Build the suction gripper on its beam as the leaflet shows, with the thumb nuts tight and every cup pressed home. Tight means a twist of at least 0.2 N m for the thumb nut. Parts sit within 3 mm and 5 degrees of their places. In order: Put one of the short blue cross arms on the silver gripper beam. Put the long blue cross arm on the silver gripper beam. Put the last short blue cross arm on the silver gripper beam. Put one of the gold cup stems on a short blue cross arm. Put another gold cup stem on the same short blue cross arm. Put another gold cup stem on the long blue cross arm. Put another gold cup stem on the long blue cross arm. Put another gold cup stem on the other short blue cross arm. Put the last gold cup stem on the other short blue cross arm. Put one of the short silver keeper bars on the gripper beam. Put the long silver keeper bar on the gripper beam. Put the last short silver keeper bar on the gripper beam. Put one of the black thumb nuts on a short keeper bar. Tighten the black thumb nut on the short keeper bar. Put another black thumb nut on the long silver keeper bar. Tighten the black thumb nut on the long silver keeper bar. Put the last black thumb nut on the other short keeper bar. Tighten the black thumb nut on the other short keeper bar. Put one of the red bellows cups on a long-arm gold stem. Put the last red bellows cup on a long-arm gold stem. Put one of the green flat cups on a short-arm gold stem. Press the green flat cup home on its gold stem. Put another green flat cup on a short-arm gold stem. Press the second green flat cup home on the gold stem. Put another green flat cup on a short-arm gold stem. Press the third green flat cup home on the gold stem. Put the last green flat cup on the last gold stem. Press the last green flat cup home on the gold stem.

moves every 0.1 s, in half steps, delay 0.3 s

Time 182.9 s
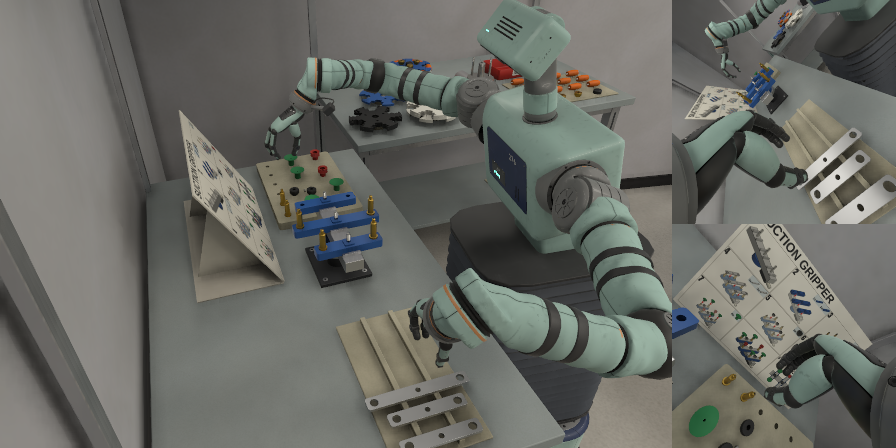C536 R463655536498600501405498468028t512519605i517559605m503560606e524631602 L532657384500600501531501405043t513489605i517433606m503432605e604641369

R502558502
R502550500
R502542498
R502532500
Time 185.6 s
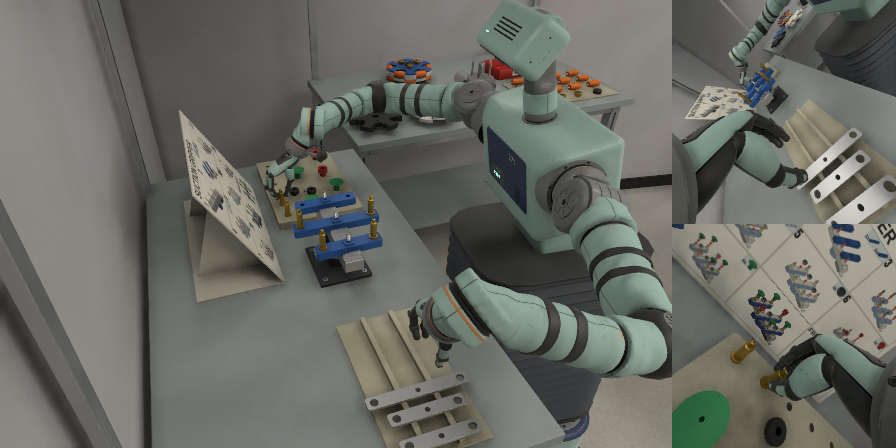C536 R459685539497600501405498468009t514530604i518553606m503550606e527648605 L532657384500600501531501405043t513489605i517433606m503432605e604641369

Rt500506499i500496500
Ri500495499
R502494502t499504499i500493498
R502488502t499502499i500494498
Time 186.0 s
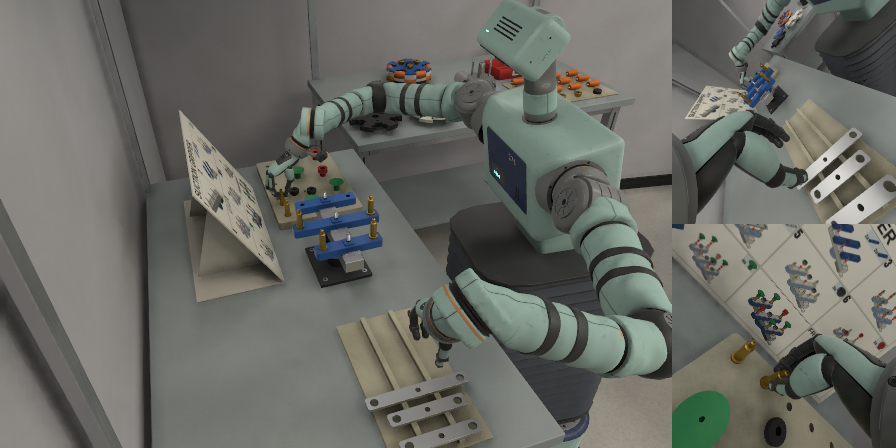C536 R459685539497600501405498468007t513530605i518552606m503548606e527648605 L532657384500600501531501405043t513489605i517433606m503432605e604641369

R502482502t498500499m501499499
R502480502
R502480502
R502478502t501504499i499500499m499500500
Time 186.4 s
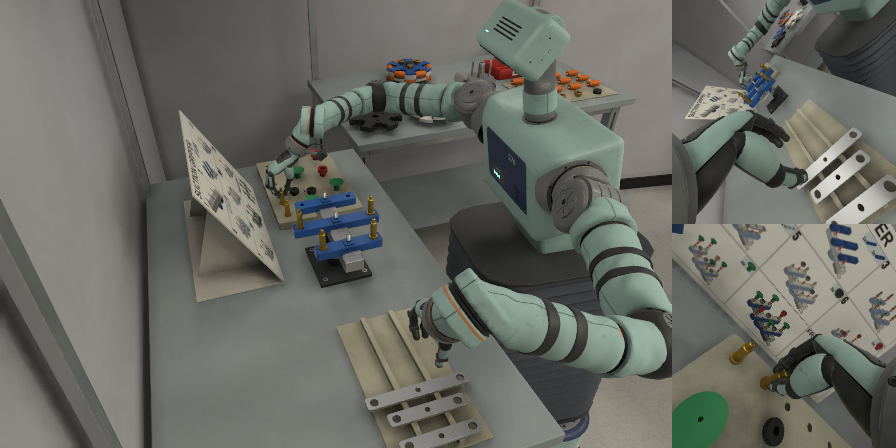C536 R459683539497600501405498468007t511529605i518549606m503548605e527647605 L532658384500600501531501405043t513489605i517433606m503432605e604641369

R502470500t502507499i499501500m499501501
R500462500t503509498i499502499m499501501
R502450502t503509498i499500500
R504438502t502509498i499496499
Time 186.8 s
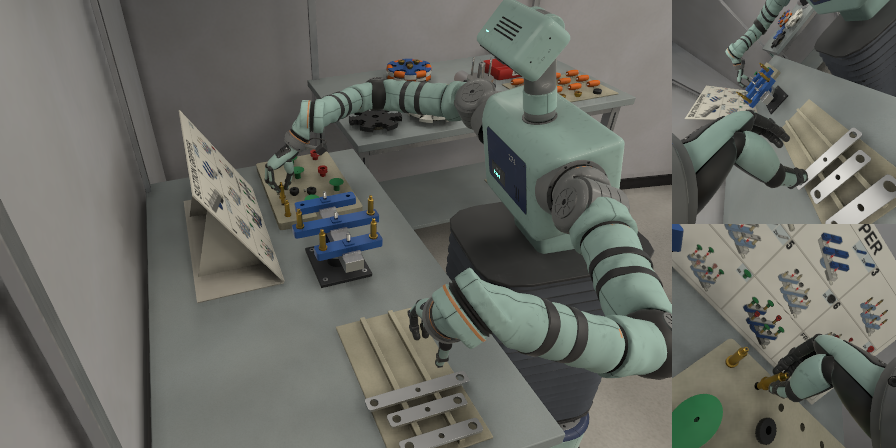C536 R459680539497600501405498468007t511528605i518549605m504548605e527645605 L532657384500600501531501405043t513489605i517433606m503432605e604641369

R504426502t502507498i500496499m500498499
R504416500
R512412496
R522414489
